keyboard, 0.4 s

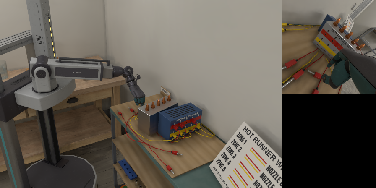R 4 954 1585, -1 100 -5, 66 -3 -75, 10, tips 15 27 122, 15 68 123, 7 36 86, -8 31 78, -18 32 70. Base. Camera 1884, 1 48 88, 100 -1 0

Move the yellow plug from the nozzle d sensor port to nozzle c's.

> d2 r16 s13 i1 e14 l4
